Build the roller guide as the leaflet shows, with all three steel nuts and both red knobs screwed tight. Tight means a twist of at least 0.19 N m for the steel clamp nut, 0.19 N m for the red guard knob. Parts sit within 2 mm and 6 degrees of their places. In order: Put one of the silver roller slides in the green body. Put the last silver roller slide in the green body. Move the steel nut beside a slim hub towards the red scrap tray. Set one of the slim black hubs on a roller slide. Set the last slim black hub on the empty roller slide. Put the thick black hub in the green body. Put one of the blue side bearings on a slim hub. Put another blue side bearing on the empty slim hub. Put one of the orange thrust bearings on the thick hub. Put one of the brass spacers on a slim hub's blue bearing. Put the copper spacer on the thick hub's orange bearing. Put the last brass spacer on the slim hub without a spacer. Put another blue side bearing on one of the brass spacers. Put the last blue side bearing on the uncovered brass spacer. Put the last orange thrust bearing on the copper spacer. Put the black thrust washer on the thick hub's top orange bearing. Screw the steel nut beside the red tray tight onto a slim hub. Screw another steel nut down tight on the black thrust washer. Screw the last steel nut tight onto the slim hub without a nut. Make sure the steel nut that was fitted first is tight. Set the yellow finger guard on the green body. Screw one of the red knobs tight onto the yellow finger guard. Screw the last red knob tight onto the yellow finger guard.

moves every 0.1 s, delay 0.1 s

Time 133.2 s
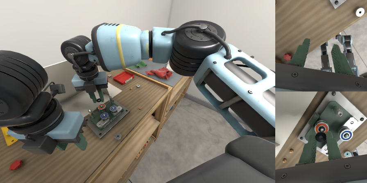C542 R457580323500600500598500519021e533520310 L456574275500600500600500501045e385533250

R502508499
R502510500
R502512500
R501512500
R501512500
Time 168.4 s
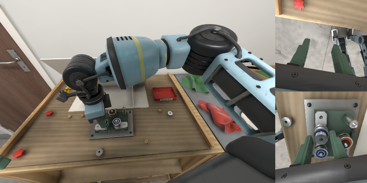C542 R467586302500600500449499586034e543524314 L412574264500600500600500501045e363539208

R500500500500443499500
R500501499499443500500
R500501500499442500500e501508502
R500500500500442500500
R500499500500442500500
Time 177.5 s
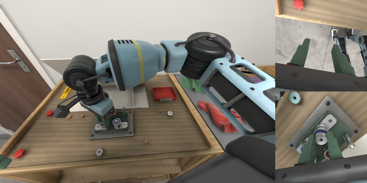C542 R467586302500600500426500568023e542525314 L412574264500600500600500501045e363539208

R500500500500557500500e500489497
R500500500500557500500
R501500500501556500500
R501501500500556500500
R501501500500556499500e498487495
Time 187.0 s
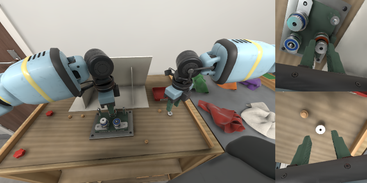C542 R541590322500600500582500557041e614523300 L472587316500600500479500598023e411536269

L501501500500559500500
L501501500500559500500e501503501
L501501500500559500500
R500500500 L501501500500559500500
L501501500500559500500e500501500
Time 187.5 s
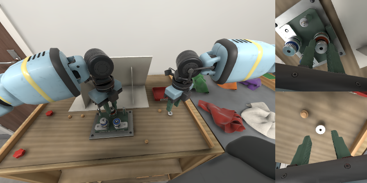C542 R541590322500600500582500557041e614523300 L472587316500600500577500564023e411538269

L501501500500560500500
L501500500500559500500
L501500501500558500500e502501501
L501500500500559500500
L501500500500559500500
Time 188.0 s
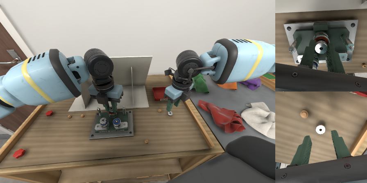C542 R541590322500600500582500557041e613523300 L472587316500600500591500459023e411539269

L501500500500559500500e500500500
L501500500500559500500
L502501500500559500500
L502501500500559500500
L501500500500559500500e500500500
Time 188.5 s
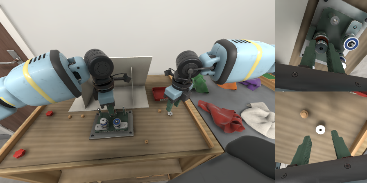C542 R541590322500600500582500557041e613523300 L472587316500600500503500400023e411540270

L501500500500559500500
L501498499500559500500
L502496499500555500500e499498499
L502495499500535500500
hold
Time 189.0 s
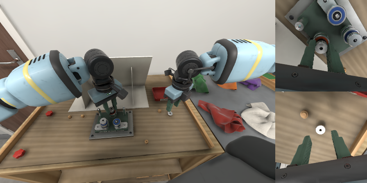C542 R541590322500600500582500557041e614523300 L472587316500600500415500447023e411540269

hold
hold
L501495499500500500514
L501495499500500499511
hold
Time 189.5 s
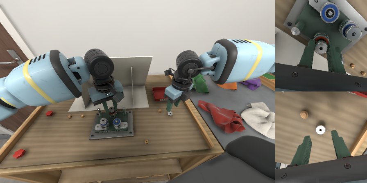C542 R541590322500600500582500557041e613523300 L472586316500600501413500451035e411540269

hold
L500501500500487500500
L500501500500466500500
L500501500499451500500e500499500
L500501500499446500500
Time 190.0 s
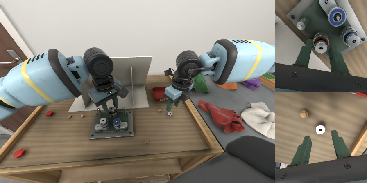C542 R541590322500600500582500557041e613523300 L472586316500600500442500418034e411540269

L500500500500445500500
L500500501500445500500e499497499
L500501500500446500500
L500500500500446500500
L500500500500446500500
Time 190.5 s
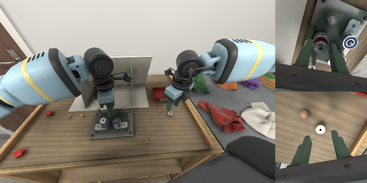C542 R541590322500600500582500557041e613523300 L472586316500600500541500409034e411539269

L499500500500446500500e500497500
L500501500500445500500
L500500500500446500500
L500500500500445500500e499497499
L500500500500446500500
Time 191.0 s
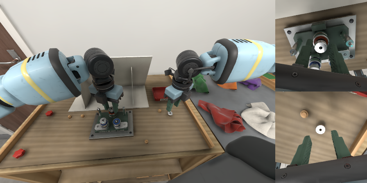C542 R541590322500600500582500557041e613523300 L472586316500600500599500488034e411538269

L500500500500446500500
L500500500500446499500e500497500
L500500500500446499500
L500500500500445500500
L501500500500446500500e501496500
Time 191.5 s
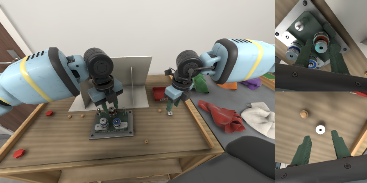C542 R541590322500600500582500557041e613523300 L472586316500600500562500579034e411537269

L501500500500446500500
L500499500500446500500
L500501500500445500500e499497499
L500500501500458500500
L499500500500479500500
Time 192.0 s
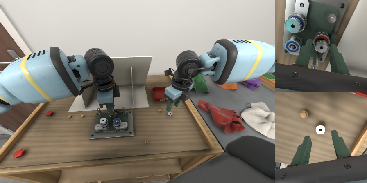C542 R541590322500600500582500557041e613523300 L472586316500600500471500596034e411535269

hold
L500500500
hold
L500500500500500500466
L500500500
hold
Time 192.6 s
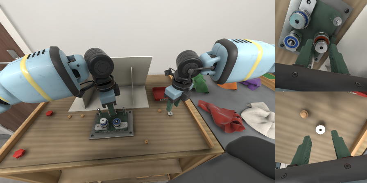C542 R541590322500600500582500557041e613523300 L472586316500600500466500594024e411535269

hold
L500500500500513500500
L500500500500535500500
L500500500500550500500e501502501
L500500500500554500500
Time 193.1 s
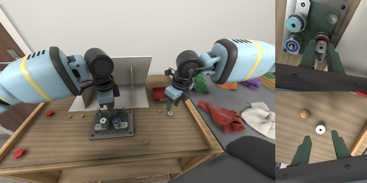C542 R541590322500600500582500557041e613523300 L472586316500600500500500600023e411536269

L500500500500554500500
L500500500500554500500e500501500
L500500500500554500500
L500500500500554500500
L500500501500555500500e501502501
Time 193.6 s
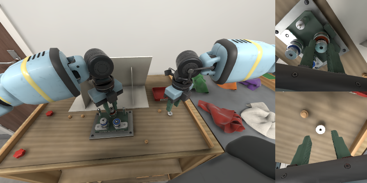C542 R541590322500600500582500557041e613524300 L472587316500600500586500552023e411538269

L500500501500555500500
L501500501500555500500
L501500501500554500500e502500501
L501500501500554500500
L501501501500555500500
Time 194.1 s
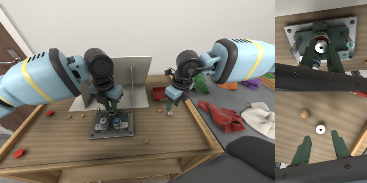C542 R541590322500600500582500557041e614523300 L472586316500600500588500453023e411539269

L502501500500555500500e500501500
L502500500500554500500
L502500500500554500500
L502500500500555500500e499501499
L502500500500555499500
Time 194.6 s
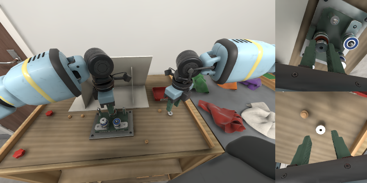C542 R541590322500600500582500557041e614523300 L472586316499600500506500400023e411539269

L502500500500555499500
L502500499500554500500e500500500
L502500499500554500500
L502499499500543500500
L502499499500521500500
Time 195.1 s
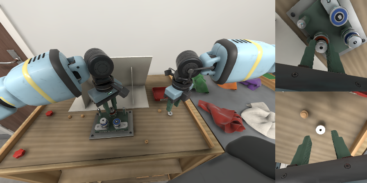C542 R541590322500600500582500557041e614523300 L472586316499600500418500442023e411540269

hold
hold
L502499499499500500515
L501499499499500500511
L501500499
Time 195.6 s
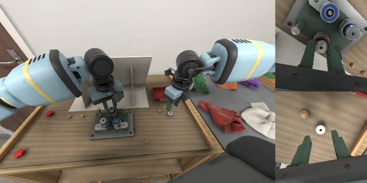C542 R541590322500600500582500557041e614523300 L472586316499600500413500451035e411540270

hold
L500500500500496499500
L500500500500477500500
L500500500500457500500e500498500
L500500500500447500500
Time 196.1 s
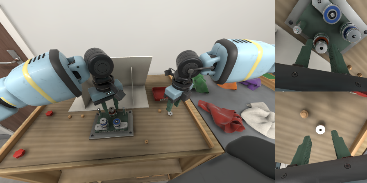C542 R541590322500600500582500557041e613523300 L472586316500600500427500432034e411540270

L499500500500445500500e500497500
L500500500500446500500
L500500500500446500500
L500500500500446500500e500497500
L500500500500445500500
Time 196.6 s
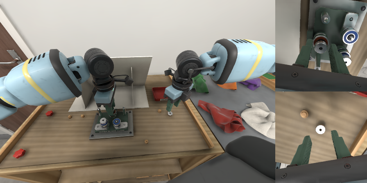C542 R541590322500600500582500557041e613524300 L472586316500600500520500402034e411539270

L500500500500445500500
L500500500500445500500e500499500
L499500501500445500500
L500500501500446500500e499497499
L500500500500446500500
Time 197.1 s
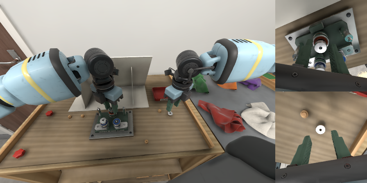C542 R541590322500600500582500557041e613523300 L472586316500600500595500467034e411538269

L500500500500445500500
L500500500500446500500e499497499
L500500500500445500500
L500500500500445500500
L500501500500446500500e499497499
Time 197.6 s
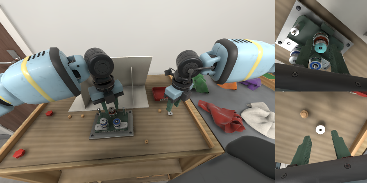C542 R541590322500600500582500557041e613523300 L472586316500600500577500564034e411537269

L500500500500445500500
L500499500500446500500
L500500500500446500500e499497499
L500500500501449500500
L500500500501468500500
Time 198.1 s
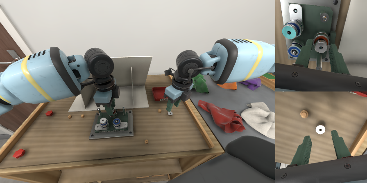C542 R541590322500600500582500557041e613523300 L472586316500600500485500599034e411535269

L500500500500489500500
hold
hold
L500500499500501500466
hold
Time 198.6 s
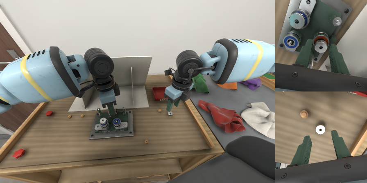C542 R541590322500600500582500557041e613523300 L472586316500600500467500594034e411535269

L500500500
hold
L500500500500503500500
L500500500500522500500
L500500500500543500500e500500500
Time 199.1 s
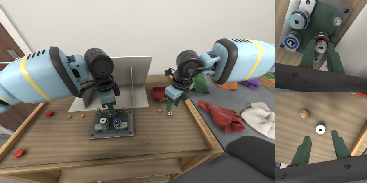C542 R541590322500600500582500557041e613523300 L472586316500600500473500596023e411536269

L500500500500553500500
L500500500500555500500
L500500500500555500500
L500500500500554500500e501501501
L500500500500554500500
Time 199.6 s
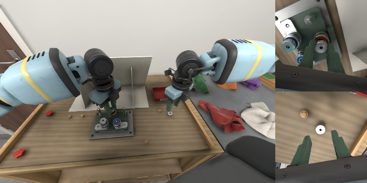C542 R541590322500600500582500557041e613524300 L472586316500600500566500575023e411537269

L500500500500554500500
L500500500500555500500e500501500
L501500500500555500500
L501500500500554500500
L500500500500554500500e500499500
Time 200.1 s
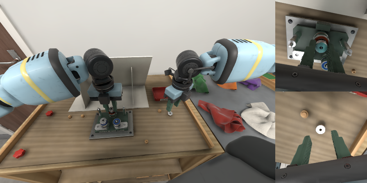C542 R541590322500600500582500557041e614523300 L472586316500600500598500483023e411539269

L500500500500555500500
L500500500500554501500
L501500500500555501500
L501500500500554500500e500502500
L501500500500555500500
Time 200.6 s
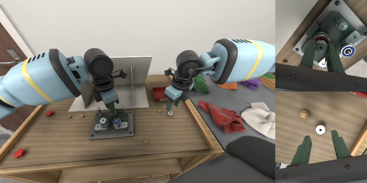C542 R541590322500600500582500557041e614523300 L472586316500600500535500406023e411539269

L501500500500555500500e500501500
L501500499500554500500
L501500499500554500500e500500500
L501500499500555500500
L501500499500551500500
